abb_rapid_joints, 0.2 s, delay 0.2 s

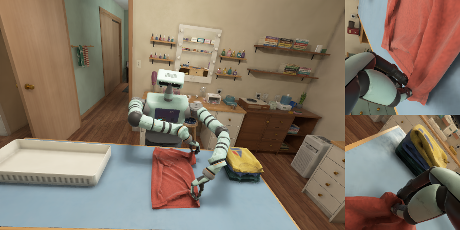R joints 110 24 -88 100 90 -40 32, 394 184 869, 1 8 -100, 7 99 8, 0, tips 14 35 103, 18 47 105, 3 45 104. L joints 87 45 -67 59 122 -59 -63, 713 137 841, 46 5 -89, 3 100 8, 0, tips 12 -39 102, 18 -48 105, 4 -43 103. Torso joints 155. Base. Camera 1228 -114 1514, -90 13 -41, 9 99 11
T_ROB_R: MoveAbsJ [110.3,23.7,-87.9,100.4,90.1,-40.5,32.2], vmax, fine, tool0;
T_ROB_R: g_MoveTo 0.0;
T_ROB_R: Set_thumb [13.9,34.9,102.9];
T_ROB_R: Set_index [17.6,47.4,105.2];
T_ROB_R: Set_middle [3.4,45.1,104.1];
T_ROB_L: MoveAbsJ [87.1,45.0,-66.8,58.9,122.0,-59.2,-63.4], vmax, fine, tool0;
T_ROB_L: g_MoveTo 0.0;
T_ROB_L: Set_thumb [12.0,-38.5,102.4];
T_ROB_L: Set_index [17.6,-48.2,105.0];
T_ROB_L: Set_middle [3.5,-42.5,102.7];
Set_torso [154.9];
Set_base [0.0,0.0,0.0];

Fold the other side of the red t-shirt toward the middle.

T_ROB_R: MoveAbsJ [110.3,24.6,-87.6,101.1,90.8,-40.5,31.7], vmax, fine, tool0;
T_ROB_R: Set_thumb [15.0,48.6,97.1];
T_ROB_R: Set_index [16.8,35.0,100.2];
T_ROB_R: Set_middle [3.3,41.9,102.6];
T_ROB_L: MoveAbsJ [87.4,45.0,-67.1,59.3,121.5,-59.2,-62.9], vmax, fine, tool0;
T_ROB_L: Set_thumb [15.0,-50.9,96.9];
T_ROB_L: Set_index [16.6,-36.2,100.0];
T_ROB_L: Set_middle [3.6,-41.6,102.2];
Set_base [0.2,0.0,0.0];
